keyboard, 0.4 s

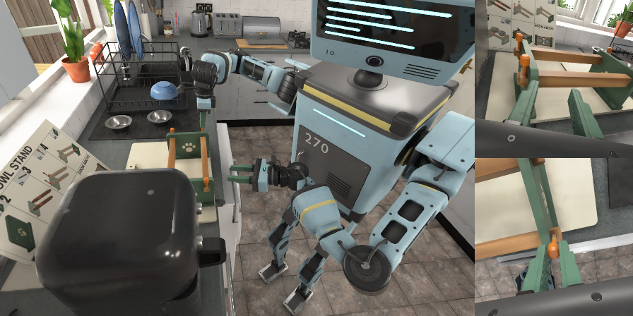R -110 544 842, -7 100 -1, -15 -1 99, 15. L 15 575 591, -96 17 20, 20 -1 98, 40. Base. Camera 708, 3 65 76, 100 -5 0

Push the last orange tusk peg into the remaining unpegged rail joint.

R> f9 x15
